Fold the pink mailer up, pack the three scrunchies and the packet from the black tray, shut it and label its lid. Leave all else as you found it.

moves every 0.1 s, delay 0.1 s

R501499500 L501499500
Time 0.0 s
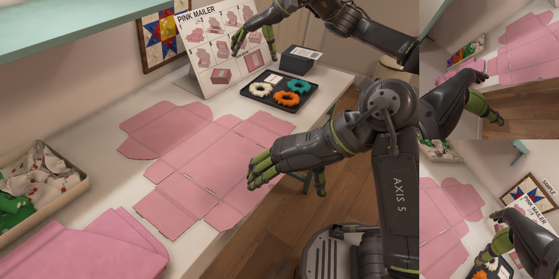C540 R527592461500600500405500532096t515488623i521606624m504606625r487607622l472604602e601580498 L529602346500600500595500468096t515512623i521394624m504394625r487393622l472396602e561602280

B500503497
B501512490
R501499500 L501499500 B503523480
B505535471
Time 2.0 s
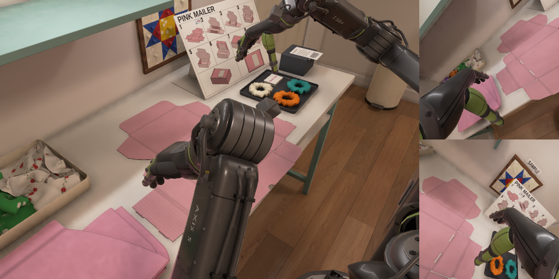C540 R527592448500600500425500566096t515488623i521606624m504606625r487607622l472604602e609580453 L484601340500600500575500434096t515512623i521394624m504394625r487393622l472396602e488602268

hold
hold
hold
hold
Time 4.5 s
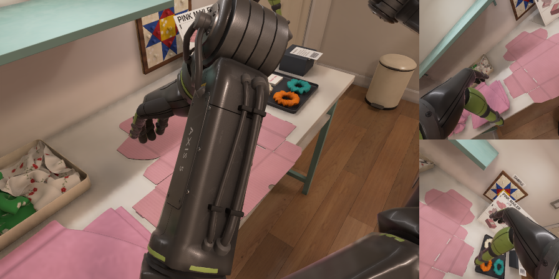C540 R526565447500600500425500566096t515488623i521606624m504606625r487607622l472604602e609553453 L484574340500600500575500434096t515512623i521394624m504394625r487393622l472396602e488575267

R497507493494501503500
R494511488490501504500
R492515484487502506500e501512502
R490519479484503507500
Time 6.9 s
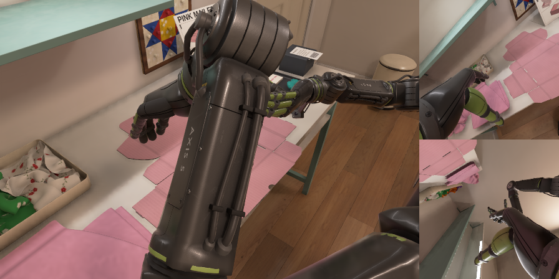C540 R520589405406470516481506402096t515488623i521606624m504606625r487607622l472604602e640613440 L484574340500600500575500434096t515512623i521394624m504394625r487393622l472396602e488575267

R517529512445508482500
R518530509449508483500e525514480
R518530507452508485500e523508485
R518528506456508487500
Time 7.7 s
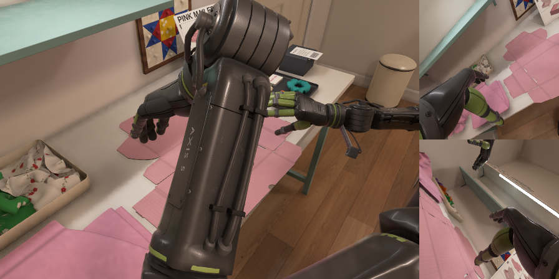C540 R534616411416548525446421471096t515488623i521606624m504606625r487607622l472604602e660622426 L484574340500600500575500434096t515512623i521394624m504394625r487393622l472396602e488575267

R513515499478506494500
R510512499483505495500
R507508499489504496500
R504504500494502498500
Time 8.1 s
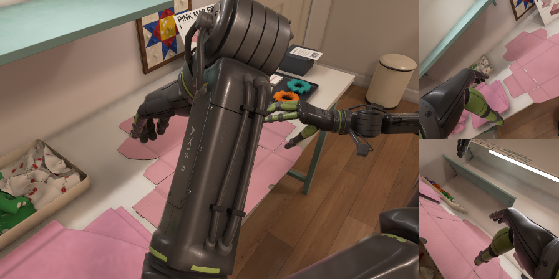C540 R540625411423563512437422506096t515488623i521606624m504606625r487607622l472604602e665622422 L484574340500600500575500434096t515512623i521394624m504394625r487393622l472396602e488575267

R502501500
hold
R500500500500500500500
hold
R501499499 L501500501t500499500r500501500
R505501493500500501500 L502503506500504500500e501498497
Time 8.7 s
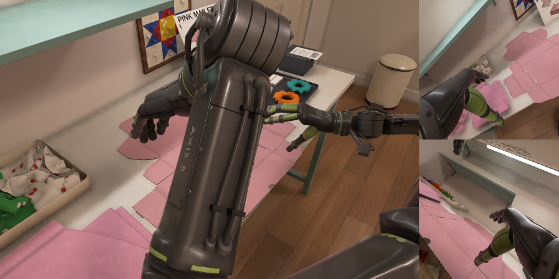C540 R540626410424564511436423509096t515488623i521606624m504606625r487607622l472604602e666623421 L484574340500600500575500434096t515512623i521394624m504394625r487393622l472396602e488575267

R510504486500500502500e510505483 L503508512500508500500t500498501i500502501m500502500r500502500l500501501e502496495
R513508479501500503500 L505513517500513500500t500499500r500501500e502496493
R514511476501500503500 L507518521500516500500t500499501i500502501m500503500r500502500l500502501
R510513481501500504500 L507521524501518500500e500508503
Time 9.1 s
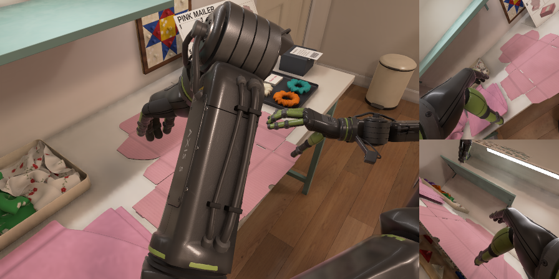C540 R544627405423562511438422509096t515488623i521606624m504606625r487607622l472604602e670625414 L485578344500600500567499426096t515510624i521396625m504395625r487395622l472397603e489574266

R505516488500500504500 L507523526501519500500t500499501i500502501m500502500r500502500
R501522494500500503500 L507524527500518500500
R498524498 L507525528500518500500t500497501i500501500m500502500r500502500l500501501
R495522500 L507526528501518500500t500494501m500501500
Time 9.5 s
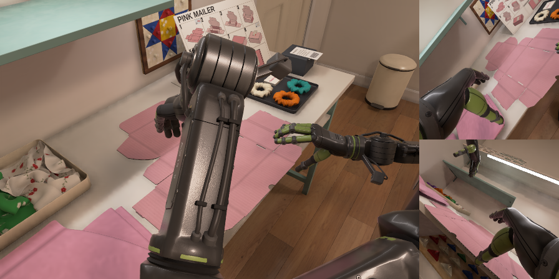C540 R546633399420558512442419508096t515488623i521606624m504606625r487607622l472604602e674631395 L488587353500600500548500412096t515510624i521398626m504397625r488397622l472398603e488579269

R493516501e491506477 L508527527501518500500t500498500i500501500m500502500r500502500l501500500
R489510503 L508528527500518500500t500497501i500502501l500502501
R486507504500500501500 L507528527500518500500t500500499i500502500m500503500r500502500l500502501
R485505505 L507529527501518500500t500496500i500502500m500501500r500502500l500502501
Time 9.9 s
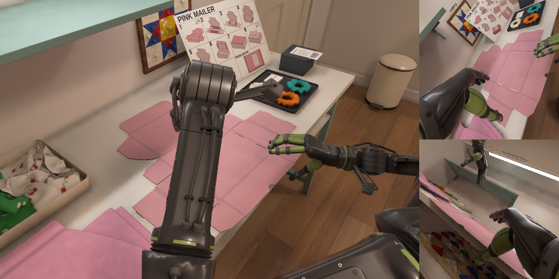C540 R543642399419558512443418508096t515488623i521606624m504606625r487607622l472604602e671634385 L491600367500600500519499402091t515505625i521400626m504399625r488399622l472399604e488586276

R488502504 L508529527501518500500t500499499i500499499m500503500r500503500
R493500502 L509530528500518501500i500497498m500502500r500502500l500501501
L509530529500518501500t499500500i500496498m500503500r500502500
L509532529501516500500l500502501
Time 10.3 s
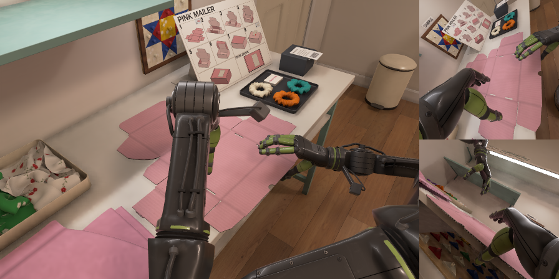C540 R538644400419557512443418508096t515488623i521606624m504606625r487607622l472604602e665636387 L494611377501600500495500400085t516503624i521404627m504402625r488402622l472401605e489593286

L509535530501512500500t500498500m500502500r500502500l500502501
L509538532500510500500
L509538532500508500500t500497500i500493498m500501500r500502500
L508533524501507500500t500488501i500499500m500504500
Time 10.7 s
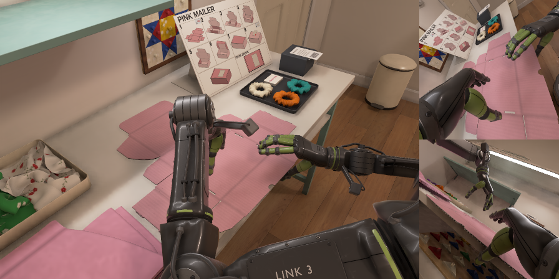C540 R538644400419557512443418508096t515488623i521606624m504606625r487607622l472604602e665636387 L498629392501600499472500404082t515501624i521405627m504405625r488404621l472404606e491601298

R501499500 L505527514501505501500t499500500i500501498m500501500
L501519505501503501500t500496500i500497499m500502500
L500512501t500506499i501497499m500499500
L500509499i500501499
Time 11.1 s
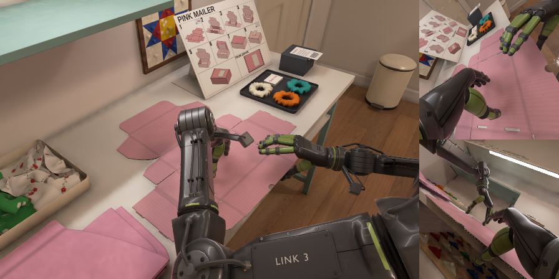C540 R538644401419557512443418508096t515488623i521606624m504606625r487607622l472604602e665636387 L500641399500600500464500407076t515497625i521404626m504407625r488405621l472404607e495605304

L501507500
L500504500i500503499
hold
L500501499
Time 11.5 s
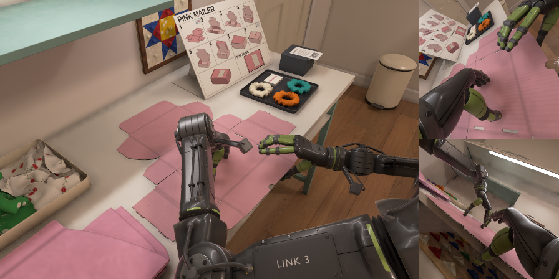C540 R538643400419557512443418508096t515488623i521606624m504606625r487607622l472604602e665636387 L500644399500600501464501407079t515500624i521406625m504407625r488405621l472404607e495607304

Lm500498500
hold
Lm499498501
R500499500
R500495500500500499500
R500491500
R499487500500500498500 Lm500497500
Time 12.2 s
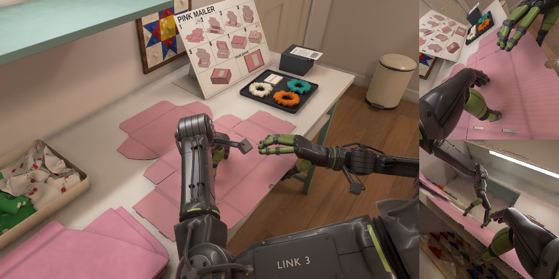C540 R538643400419558512443418508096t515488623i521606624m504606625r487607622l472604602e666636388 L500644399500600501464501407079t515500624i521406625m504406625r488405621l472404607e495607304

R498484499499500497500
R497482500499500496500
R497481502499500496500t500502501
R495481504500500496500
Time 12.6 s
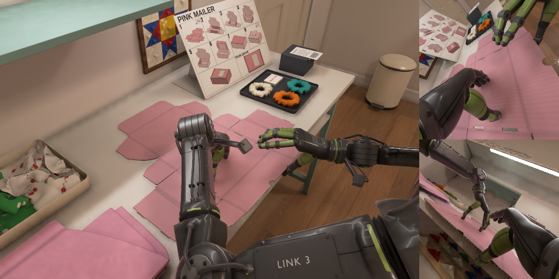C540 R537637400422561511440421509096t516485622i521606624m504606625r487607622l472604602e665634399 L500644399500600501464501407080t515500624i521406625m503404625r488405621l472404607e495607304

R493481504500500496500t499505502 Lm501501500
R492483505499500495500 Lm501501501
R491485506499500495500 Lm501502500
R490488508500499495500t499500500 Lm500502501
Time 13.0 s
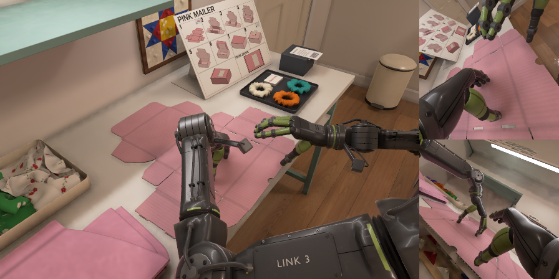C540 R535630402425565511436424510096t515487623i521606624m504606625r487607622l472604602e659630413 L500644399500600501464501407081t515500624i521406625m504403625r488405621l472404607e495607304

R489489508500499496500t500499500 Lm500503500
R489490509499500496500 Lm500503501
R488491510499500495500 Lm500503501
R487492511500500495500t500499500 Lm500504501
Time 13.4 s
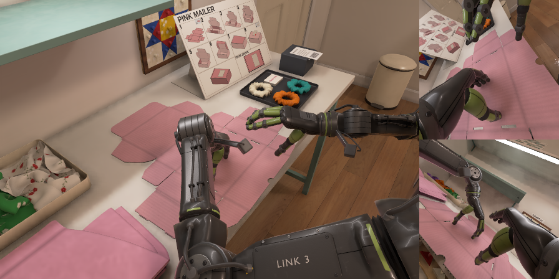C540 R530625406430571510430430510096t515489623i521606624m504606625r487607622l472604602e651627423 L500644399500600501464501407081t515501624i521406625m504404625r488405621l472404607e495607304

R486494511500500495500
R486497510499500495500
R486498509499500495500e481490514 Lm500504500
R488499507499500496500
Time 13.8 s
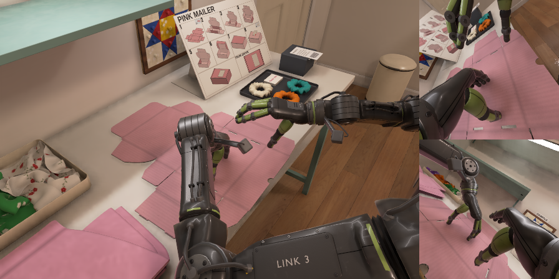C540 R524623411436576509424435511096t515488623i521606624m504606625r487607622l472604602e642623431 L500644400500600501464501407081t515500624i521406625m504404626r488405621l472404607e495607304

R492499506 Lm500504500
R496499503 Lm500504500
hold
hold
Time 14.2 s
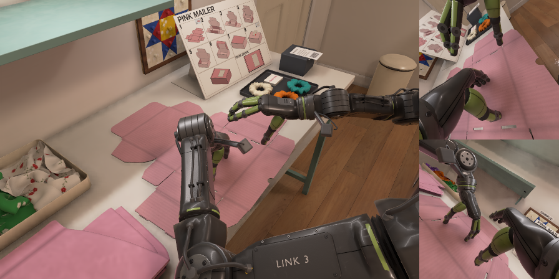C540 R520624413439579508422439511096t515488623i521606624m504606625r487607622l472604602e638621434 L500644400500600501464501407080t515501624i521406625m504405625r488405621l472404607e495607304

Lm501504500
hold
hold
R501499499 Lm500503501
Lm500502501
R501499499
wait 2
R509499491501500502500 L500497499t500502500i500498500m500500501r500499500l500499500
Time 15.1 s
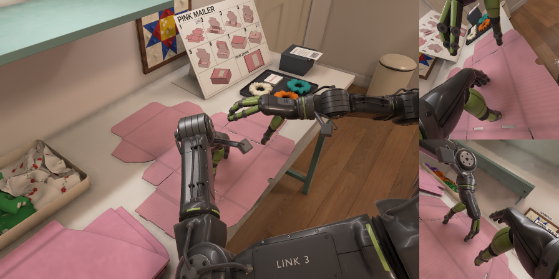C540 R520624413439579508422438511096t515488623i521606624m504606625r487607622l472604602e638621434 L500644399500600501464501407079t515501624i521406625m504407625r488405621l472404607e495607304

R518499482501500504500 L500493499t500505500i500495500m499496500r500496500l500497499
R526499476501500507500 L501492503498499500500t500507500i500496501m499491500r500493500l500495497
R530499473501500509500 L501493507498498501500t500504500i500497500m500494499r500496500l500496498
R532501473501500510500e538514469 L502497509498497501500t500507499i500493499m500491500r500494500l500494497
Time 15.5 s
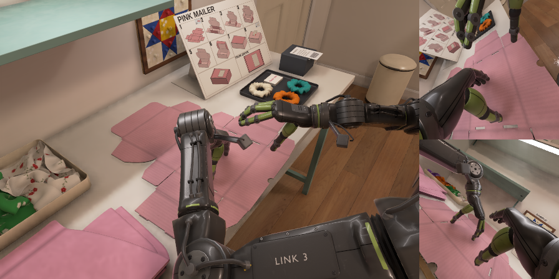C540 R528623406433574509427432510096t515488623i521606624m504606625r487607622l472604602e645625428 L500642400500600499465499406091t515507624i521401626m504401626r488400622l472401605e495606305

R531503474501500509500 L501500508i500494499m500494500r500494500l500496498
R529508475502500509500 L501503505499499500500i500495499
R527512477501500509500 L500506501
R522514482501500507500 L500508499
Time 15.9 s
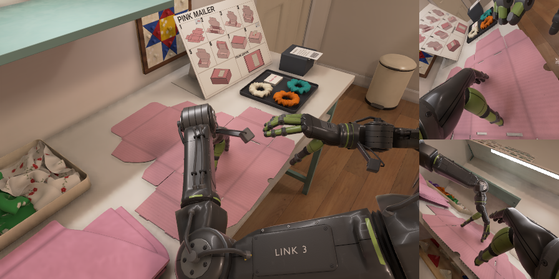C540 R541625395423563511437423509096t515488623i521606624m504606625r487607622l472604602e662630413 L500643403500600497467497406096t515512623i521394624m504394626r488394622l472396602e495606309

R516512487501500505500 L501507499
R509508493
L500506498
L500506499m501499500
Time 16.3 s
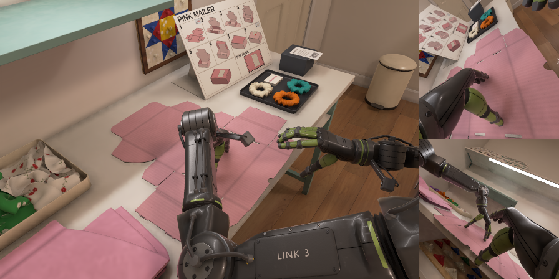C540 R547629390420558511442419508096t515488623i521606624m504606625r487607622l472604602e674631394 L501644403500600499467499405096t515512623i521394624m503394625r488394622l472396602e496607308

hold
hold
hold
R499499501 Lm500498501
R499500502
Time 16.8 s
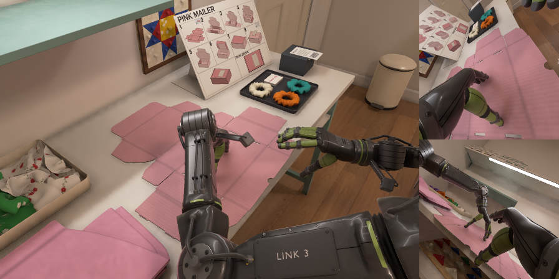C540 R547629390420559511442419508096t515488623i521606624m504606625r487607622l472604602e674631394 L500644403500600500467500405096t515513623i521394624m504394624r488394622l472396602e496607308

hold
Lm500498501
hold
Lm500498501
L501506499499500500500
L501506498501500499500
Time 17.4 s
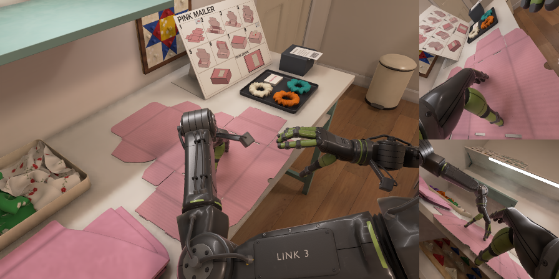C540 R546630391420559511442419508096t515488623i521606624m504606625r487607622l472604602e673631395 L500644403500600500468500405096t515513623i521394624m504394625r488394622l472396602e496607308

L501505497501501499500m500497501
L503505497
L505504496498503500500t501500500
L506505494498504500500m501499500
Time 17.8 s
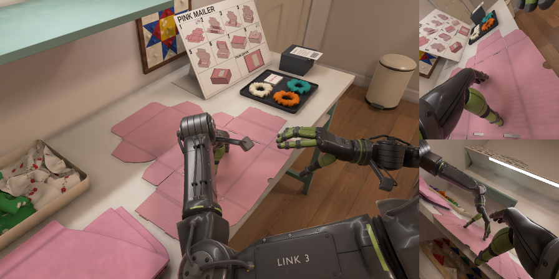C540 R546630391420559511442419508096t515488623i521606624m504606625r487607622l472604602e674631395 L501644403501600503467503406096t514512623i521394624m503392626r488394622l472396602e496608306

R500499500 L507504493498504500500
L508504492498504500500m502502500
L507504492499504499500t503500500m502504500
L505504493499504499500m502505500
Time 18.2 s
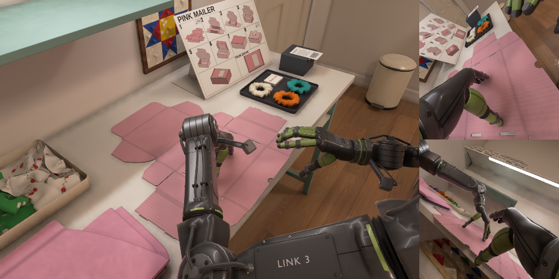C540 R546630391420559511442419508096t515488623i521606624m504606625r487607622l472604602e673631395 L503645400500600503462503408096t514512623i521394624m503389625r488394622l472396602e496608305

L504503495m502505501
Lt504500500m501505501
hold
Lm501505501
hold
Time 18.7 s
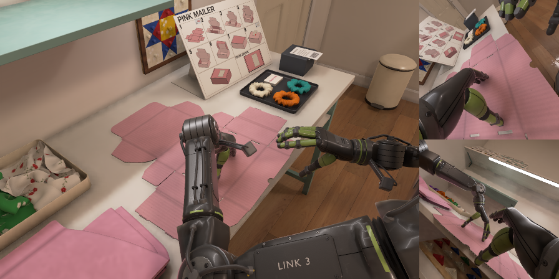C540 R546630391420559511442419508096t515488623i521606624m504606625r487607622l472604602e673631395 L504644399501600503459503409096t515513622i521394624m504392625r488394622l472396602e496608304

Lm501505501
Lt503499500m501506501
Lt503498500
Lt502497500
Lt503496501
Lt503495502m500506502
hold
Lt501496501
Lt500496501
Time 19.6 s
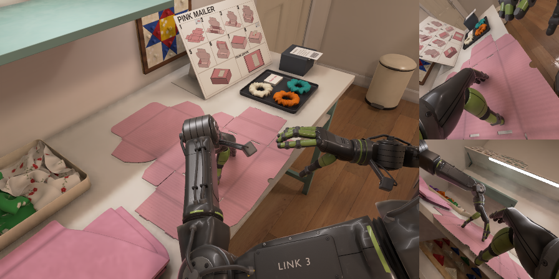C540 R546630391420559511442419508096t515488623i521606624m504606625r487607622l472604602e673631395 L504644399501600503459503409096t518511623i521394624m505393625r488394622l472396602e496608304

Lt499497500
hold
hold
Lt499498500m500506501
Lt498498500
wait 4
Lt498498500m500506500
hold
hold
Lt498498501
Lm501503501
hold
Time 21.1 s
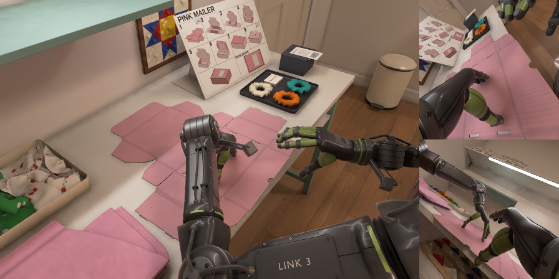C540 R546630391420559511442419508096t515488623i521606624m504606625r487607622l472604602e673631395 L504644399501600502459503409096t516510622i521394624m504396625r488394622l472396602e496608304

Lt497498500m501502501
hold
Lm500501501
hold
Lm500501501
Lm500500501
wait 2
Lt499499500m500499500
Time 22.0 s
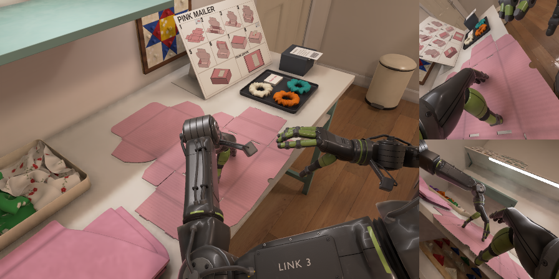C540 R546630391420559511442419508096t515488623i521606624m504606625r487607622l472604602e673631395 L504644399501600503459503409096t515509623i521394624m504395626r488394622l472396602e496608303

hold
hold
Lm500498500
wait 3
Lm500498500
Lt500499500m500497500
hold
hold
Lt500499501
Lm500497500
Lm500497500
Lt500499500
hold
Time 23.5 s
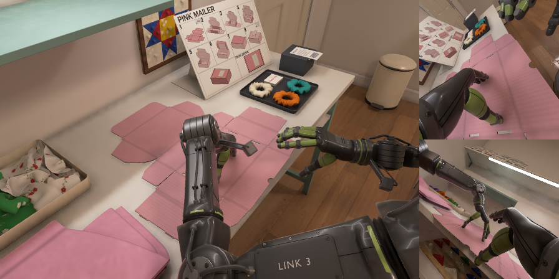C540 R546630391420559511442419508096t515488623i521606624m504606625r487607622l472604602e673631395 L504644399501600502459502409096t515509623i521394624m504393625r488394622l472396602e496608304

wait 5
Lm500499499
hold
Re499497510
Re497495521
Re496493526 Lm500500501
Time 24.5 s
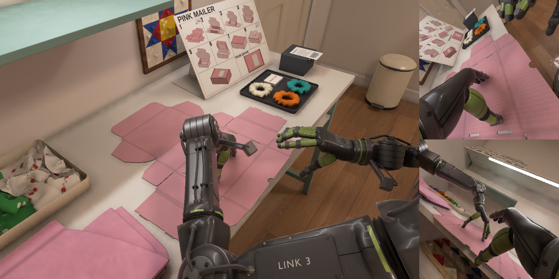C540 R546630391420559511442419509096t515488623i521606624m504606625r487607622l472604602e673630396 L504644399501600502459502409096t515509623i521394624m504393625r488394622l472396602e496608304

Re494493528 Lm500501501
Re493492528 L500504499t501499500
R498504503501503502500e496499508 L500505499m499501501
R496510506501506505500 L500506499
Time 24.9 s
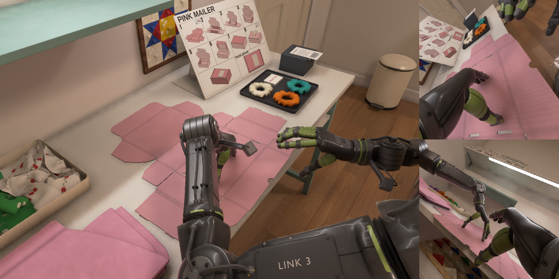C540 R546630391420559511442419508096t515488623i521606624m504606625r487607622l472604602e671627408 L504644399501600502459502409096t515509622i521394624m504393625r488394622l472396602e496608304

R494517507502509508500e500513468 L500507499
R492520508503512510500
R489515508502510509500 L499508499499500500500t500499501m499501500
R486509508502507507500
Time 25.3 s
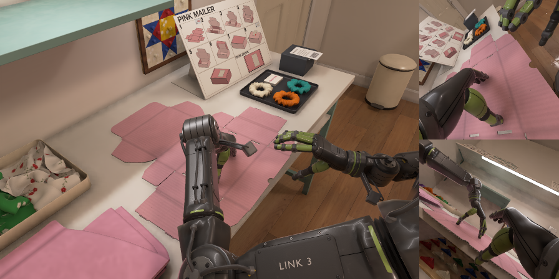C540 R544635394417551521451414512096t515488623i521606624m504606625r487607622l472604602e670632398 L504644399501600502459503409096t516509622i521394624m504393625r488394622l472396602e496608304

R485505509502505505500
R485503508501503504500 Lm499501501
R487502506
R491501504501501502500
